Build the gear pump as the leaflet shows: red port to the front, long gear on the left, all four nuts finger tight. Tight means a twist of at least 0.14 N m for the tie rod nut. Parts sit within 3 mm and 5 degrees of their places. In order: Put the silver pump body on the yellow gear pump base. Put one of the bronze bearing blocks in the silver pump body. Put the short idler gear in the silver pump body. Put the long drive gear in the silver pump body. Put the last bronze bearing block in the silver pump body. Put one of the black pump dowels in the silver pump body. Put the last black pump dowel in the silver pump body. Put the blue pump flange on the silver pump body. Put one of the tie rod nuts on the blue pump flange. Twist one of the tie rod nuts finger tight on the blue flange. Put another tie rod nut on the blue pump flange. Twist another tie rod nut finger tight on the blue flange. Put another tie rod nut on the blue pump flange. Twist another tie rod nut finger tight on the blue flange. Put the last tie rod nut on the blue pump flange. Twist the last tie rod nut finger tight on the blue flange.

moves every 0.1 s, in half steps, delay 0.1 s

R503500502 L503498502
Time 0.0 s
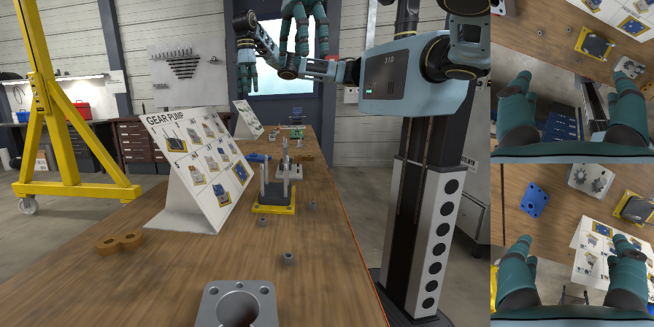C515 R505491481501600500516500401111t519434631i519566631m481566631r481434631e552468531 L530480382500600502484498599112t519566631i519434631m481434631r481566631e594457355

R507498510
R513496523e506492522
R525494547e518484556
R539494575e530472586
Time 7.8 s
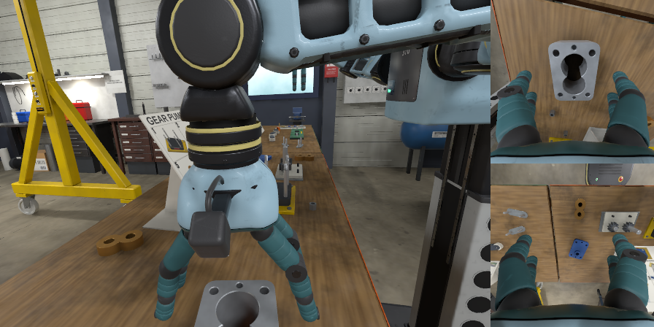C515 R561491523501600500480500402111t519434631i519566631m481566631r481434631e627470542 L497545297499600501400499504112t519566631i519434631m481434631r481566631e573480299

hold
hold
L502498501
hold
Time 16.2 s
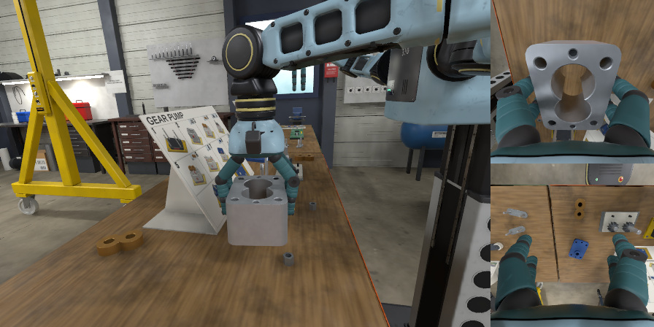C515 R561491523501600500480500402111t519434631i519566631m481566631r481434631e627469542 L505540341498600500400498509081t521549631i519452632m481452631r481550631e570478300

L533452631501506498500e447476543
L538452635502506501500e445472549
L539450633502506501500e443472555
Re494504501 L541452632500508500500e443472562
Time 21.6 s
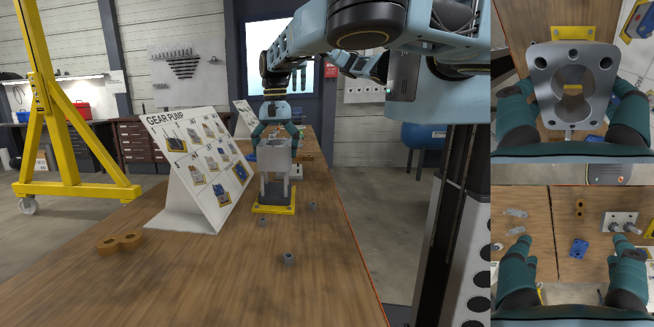C515 R561491524501600499480500402111t519434631i519566631m481566631r481434631e627470542 L521537409498600500402498522081t521550631i519452632m481453631r481550631e542472336

L502550494
L502550494
L502546494
L504538495
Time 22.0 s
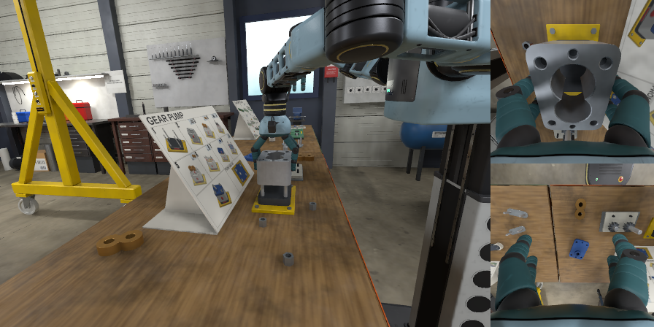C515 R561491524501600499480500402111t519434631i519566631m481566631r481434631e627470542 L521547409498600500402498522081t521550631i519452632m481453631r481550631e541476337

L504530495
L504522495
L504516495
hold
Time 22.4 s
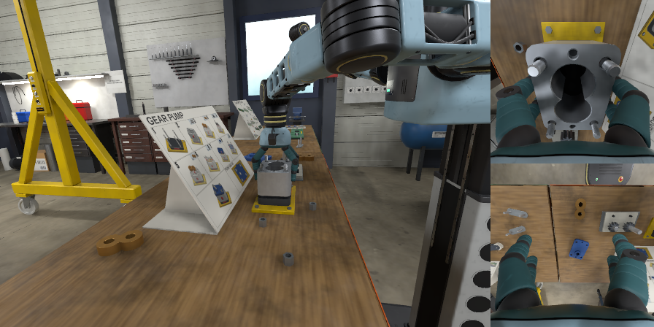C515 R561491524501600499480500402111t519434631i519566631m481566631r481434631e627470542 L521553409498600500402498522081t521550631i519452632m481453631r481550631e541479337

L504500495
Lt499474498i500541491m500544489r500458492
hold
hold
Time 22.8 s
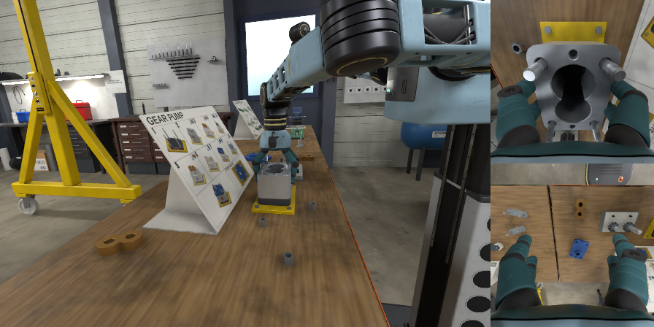C515 R561491524501600499480500402111t519434631i519566631m481566631r481434631e627470542 L521555409498600500402498521075t519547631i519455632m481456631r481547631e541480337

L502504497t500480499i500532495m500534494r500467496
Lt500493500i500511500m500512500r500488500
Lt500501500i500499500m500499500r500501500
L502504497t500502500i500498500m500497500r500502500
Lt499504500i500496500m500496500r500504500
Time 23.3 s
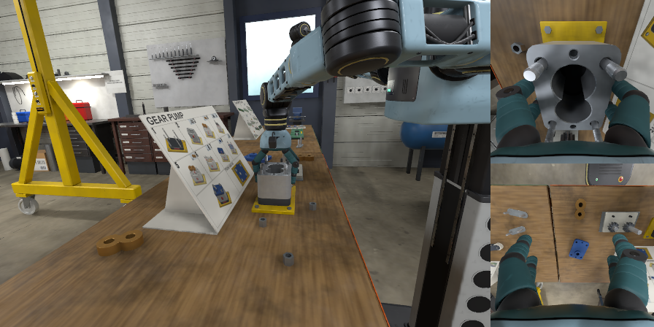C515 R562491524501600499480500402111t519434631i519566631m481566631r481434631e627470542 L521555409498600500402498522080t520549630i519453632m481454631r481550631e541480338

Lt499515500i500484500m500483500r500515500
Lt498518500i500480499m500478499r500518500
Lt498516499i500482498r500519498
Lt498506500i500493499m500493500r500509499
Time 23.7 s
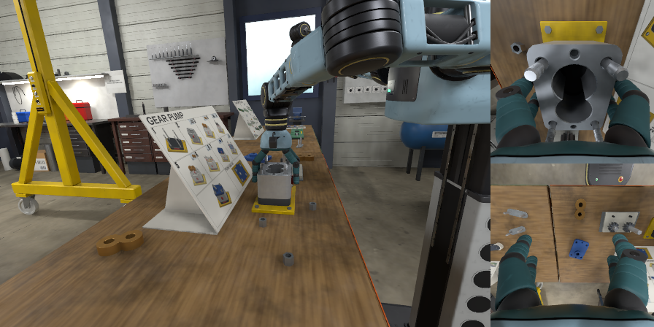C515 R562491524501600499480500402111t519434631i519566631m481566631r481434631e627470542 L521555409498600500402498522106t520562631i519440632m481440631r481561631e541480338

Lt499499500m500501500r500501500
Lt500497501i500502501r500496501
hold
Li500501500
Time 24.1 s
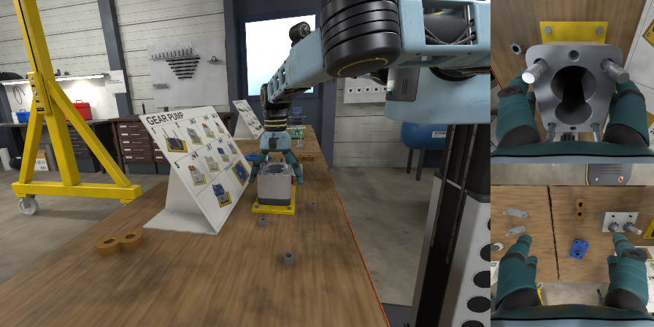C515 R561491523501600499480500402111t519434631i519566631m481566631r481434631e627470542 L521555409498600500402498521112t518567631i519433631m481433631r481569631e541480338

L502492497e500492500
L504484498e501486498
L504466498
L502450497
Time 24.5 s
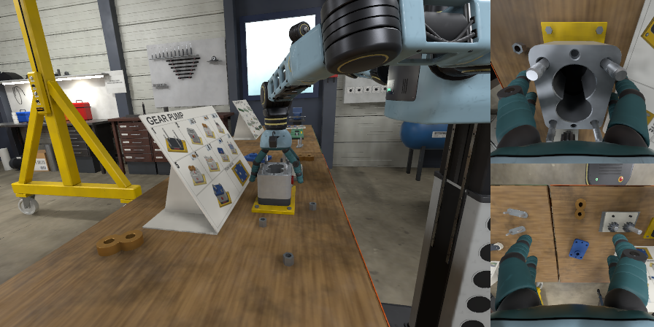C515 R561491523501600500480500402111t519434631i519566631m481566631r481434631e627470542 L521554409498600500402498521112t519566631i519434631m481434631r481566631e541479338

L500428500
L499416502
L499416502
L500424500
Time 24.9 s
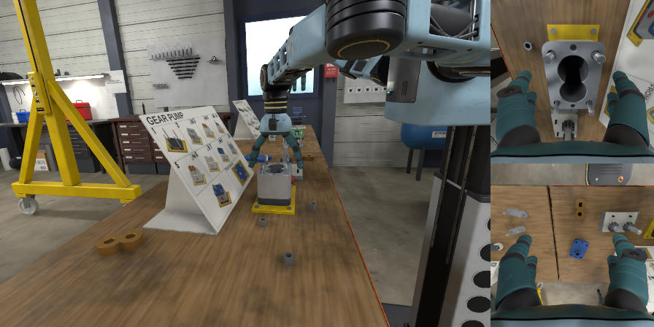C515 R561491523501600499480500402111t519434631i519566631m481566631r481434631e627471542 L521542409498600500402498521112t519566631i519434631m481434631r481566631e542474337

L501444498
L501460498
L504480498
hold
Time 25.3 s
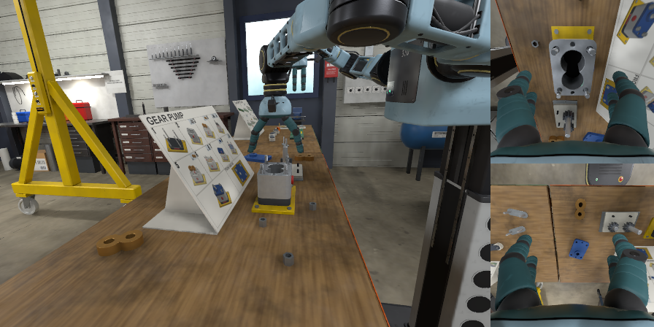C515 R562491524501600499480500402111t519434631i519566631m481566631r481434631e627471542 L521533409498600500402498521112t519566631i519434631m481434631r481566631e542470336

L501496498
L501498498
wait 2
R503512492t500512500i500488500m500488500r500512500 L502486497
R504530488 L502472491
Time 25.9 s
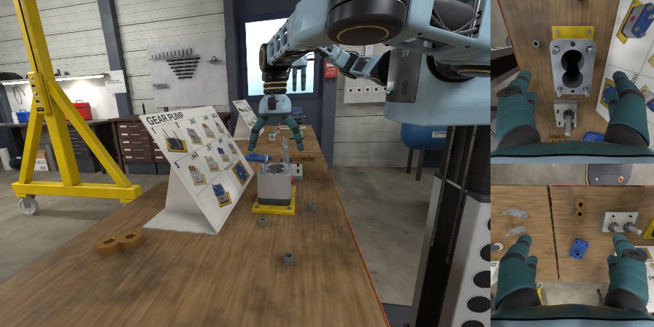C515 R561491523501600499480500402111t519434631i519566631m481566631r481434631e627471542 L521532409498600500402498521112t519566631i519434631m481434631r481566631e542470336

R505562484500502500500t500511500i500489500m500489500r500511500 L503452472
R506586479t500510499i500490499m500490499r500510499 L507440448
R510606477500504500500t500511500i500489500m500490500r500511500 L506432419
R512616474500504500500t500511500i500489500m500489500r500511500 L506430396e546482417
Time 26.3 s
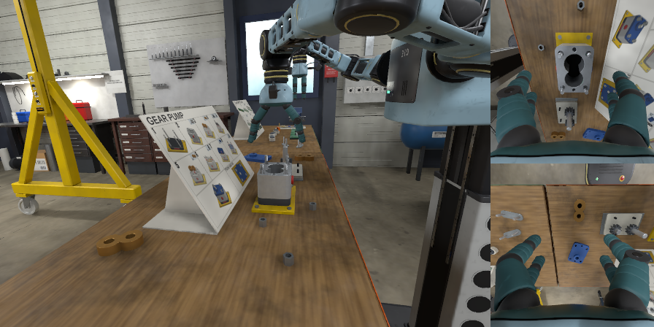C515 R562502521501600500479500402086t519450631i519551631m481551631r481448631e629473543 L521524404498600500402497521112t519566631i519434631m481434631r481566631e544468333

R515620474500504500500t500501500i500499500m500499500r500501500 L505432385e554486413
R516620472499504502500t500507500i500489500m500488500r500511500 L505436381e557490418
R515620474499504502500t500503500i500496500m500496500r500504500 L505438381
R515618477t500504500 L507440379
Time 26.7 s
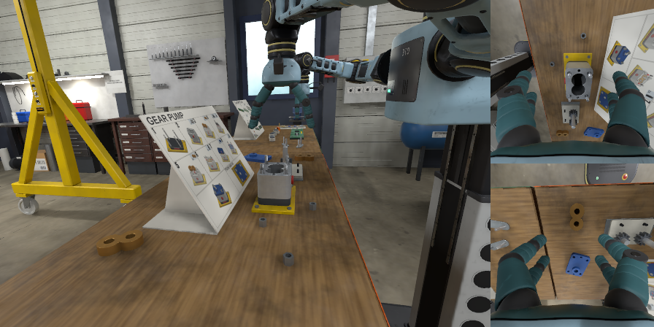C515 R564523517502600500477500403069t519457631i519543632m481543632r481457632e634478543 L522513386497600501402497521112t519566631i519434631m481434631r481566631e553465319

R516612479t500506499i500492499m500492499r500508499 L508440380
R518604483500502503500t500501500i500500499m500500499r500500499 L511438380
R513588487500504503500 L513438381
R507570490t500497500i500503500m500503500r500497500 L511438383
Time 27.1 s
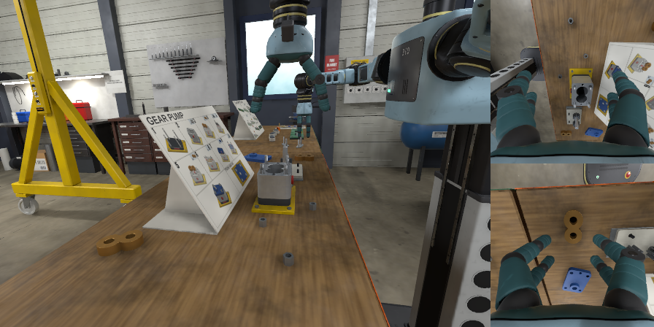C515 R566542514501600500475500403059t519462631i519538631m481538631r481462631e636481543 L523503366497600501402497521112t519566631i519434631m481434631r481566631e564467307

R504550495 L509444389
R502534497t500499500 L509452399
R501518498 L507466418
R503508500500500500500 L504480438e527504485
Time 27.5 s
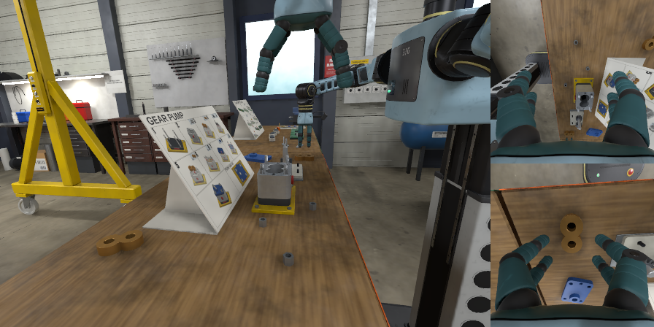C515 R567551513501600500474500403064t519460631i519540631m481540631r481460631e635482543 L524494348498600501402497521112t519566631i519434631m481434631r481566631e573469300

L504498462e517502491
L503510482e512500494
hold
L503506500
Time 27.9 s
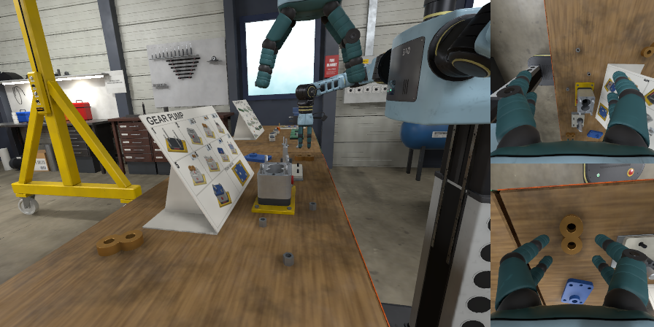C515 R567551513501600500474500403064t519460631i519540631m481540631r481460631e635482543 L525494342498600501402498521112t519566631i519434631m481434631r481566631e577470297

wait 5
L502500501
hold
hold
hold
R501510498
R500524500
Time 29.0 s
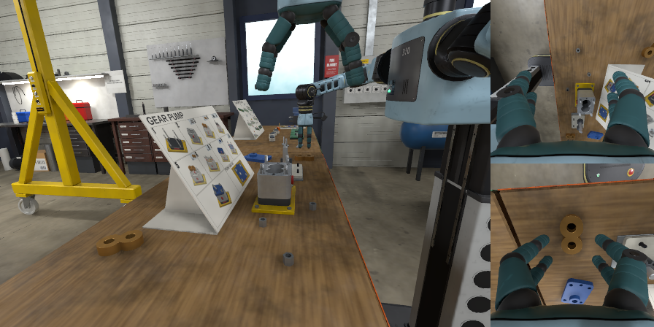C515 R567551513501600500474500403064t519460631i519540631m481540631r481460631e635482543 L524494342498600500402498521112t519566631i519434631m481434631r481566631e577470297

R499544502
R498556503
R500556503
R502550501
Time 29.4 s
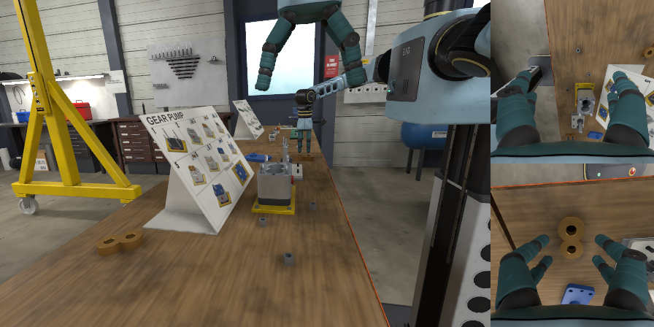C515 R566557513501600500474500403064t519460631i519540631m481540631r481460631e633482543 L524494342498600500402498521112t519566631i519434631m481434631r481566631e577470297

R503536500
R504526498
hold
hold
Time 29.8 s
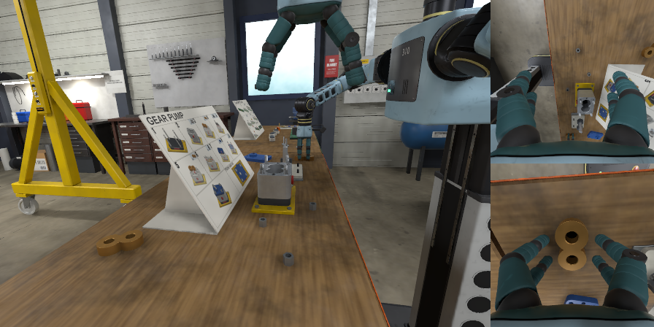C515 R566565513501600500474500403064t519460631i519540631m481540631r481460631e630483543 L524494342498600500402498521112t519566631i519434631m481434631r481566631e577470297

hold
hold
Rt500505500i500495500m500495500r500505500
hold
Rt500505500i500495500m500495500r500505500
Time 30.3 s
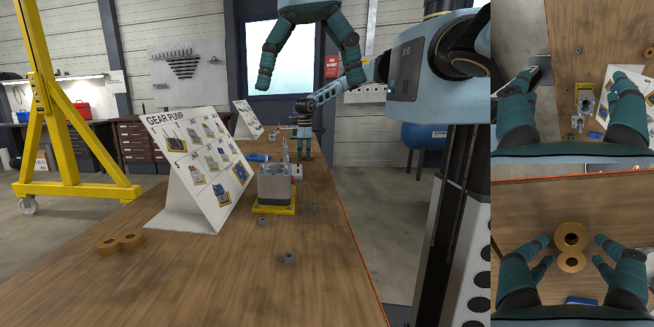C515 R566565513501600500474500403061t519462631i519539631m481539631r481461631e630483543 L524494342498600500402498521112t519566631i519434631m481434631r481566631e577470297

Rt500505500i500495500m500495500r500505500
Rt500505500i500495500m500495500r500505500
Rt500505500i500495500m500495500r500505500
Rt500505500i500495500m500495500r500505500
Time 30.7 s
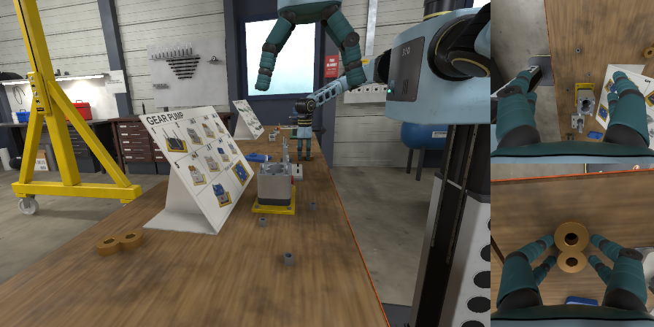C515 R566565513501600500474500403049t519468631i519533631m481533631r481467631e630483543 L524494342498600500402498521112t519566631i519434631m481434631r481566631e577470297

Rt500501500i500495500m500495500r500505500
Ri500495500m500495500r500505500
R501500498t500504499i500494499m500494499r500506499
Rt500514497i500482496m500482496r500518496
Rt500522494i500471490m500471490r500530490
Rt500523492i500468487m500468487r500534487
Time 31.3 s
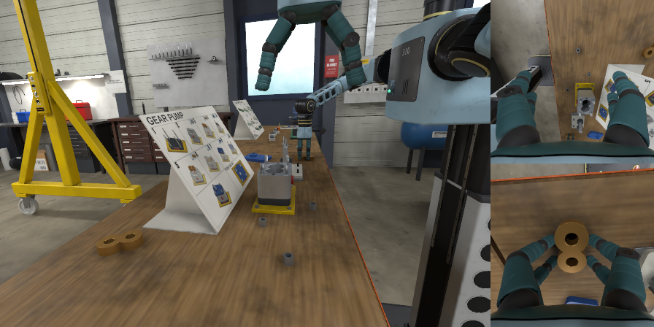C515 R566566513501600500474500403041t519471631i519529631m481528631r481471631e630483543 L524494342498600500402498521112t519566631i519434631m481434631r481566631e577470297

Rt500522493
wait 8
R503496500
R503494500
R503488500
R503480500
R503474500
R503472500
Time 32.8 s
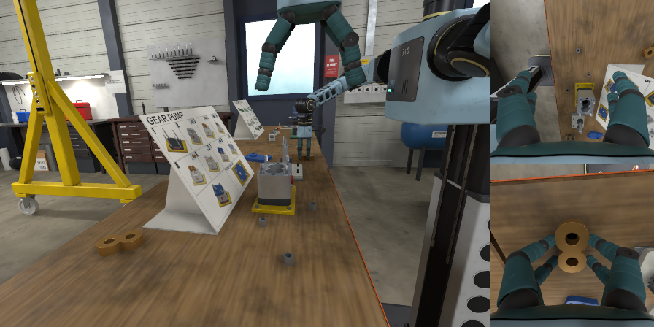C515 R566564513501600500474500403040t518472630i519528631m481528631r481471631e631483543 L524494342498600500402498521112t519566631i519434631m481434631r481566631e577470297

R500472500
R500480500
hold
hold
